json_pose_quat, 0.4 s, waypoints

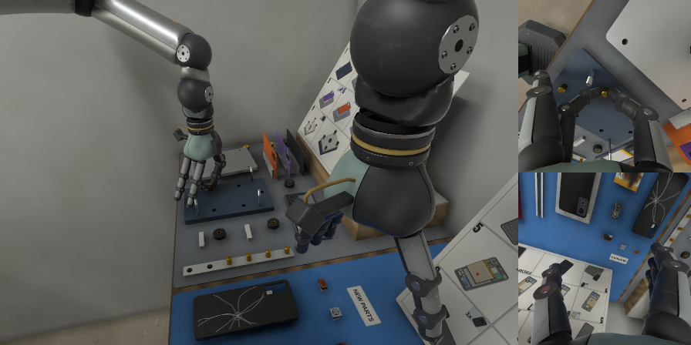R 398 -220 193, 0 0 -100, 0 100 0, 126, tips 0 -75 145, 23 74 147, 0 74 147, -23 74 147. L 438 270 35, 0 0 -100, 96 28 0, 6, tips 0 13 145, 23 -85 142, 0 -11 147, -23 -85 143. Base. Camera 188 -349 464, 46 71 -53, 82 -57 -5
{"right": {"position": [0.398, -0.220, 0.193], "rotation": [0.001, 0.000, -1.000, 0.000], "gripper": 0.126, "thumb": [0.000, -0.075, 0.145], "index": [0.023, 0.074, 0.147], "middle": [0.000, 0.074, 0.147], "ring": [-0.023, 0.074, 0.147]}, "left": {"position": [0.438, 0.270, 0.035], "rotation": [0.001, 0.602, 0.799, 0.001], "gripper": 0.006, "thumb": [0.000, 0.013, 0.145], "index": [0.023, -0.085, 0.142], "middle": [0.000, -0.011, 0.147], "ring": [-0.023, -0.085, 0.143]}, "base": [0.000, 0.000, 0.000]}

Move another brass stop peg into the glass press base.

{"left": {"gripper": 0.011, "thumb": [0.000, 0.016, 0.145], "index": [0.023, -0.089, 0.140], "middle": [0.000, -0.015, 0.147], "ring": [-0.023, -0.087, 0.141]}}
